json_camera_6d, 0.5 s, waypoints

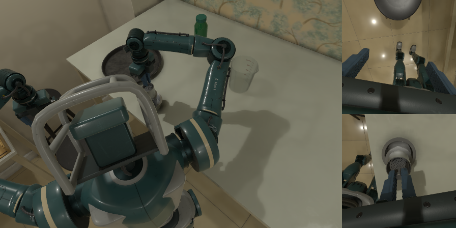R -105 -140 913, 9 58 81, 51 -72 47, 11. L -474 18 815, 9 58 81, 90 -40 19, 110. Base. Camera 812, -8 -58 -81
{"right": {"position": [-0.105, -0.140, 0.913], "rotation": [-0.856, -0.371, 0.360, 0.510, -0.722, 0.468], "gripper": 0.011}, "left": {"position": [-0.474, 0.018, 0.815], "rotation": [-0.433, -0.710, 0.556, 0.897, -0.398, 0.191], "gripper": 0.110}, "base": [0.000, 0.000, 0.000]}

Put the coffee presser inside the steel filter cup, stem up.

{"right": {"position": [-0.103, -0.125, 0.935], "rotation": [-0.857, -0.374, 0.354, 0.509, -0.722, 0.469], "gripper": 0.007}, "left": {"position": [-0.474, 0.018, 0.816], "rotation": [-0.433, -0.710, 0.556, 0.898, -0.397, 0.192], "gripper": 0.110}, "base": [0.000, 0.000, 0.001]}
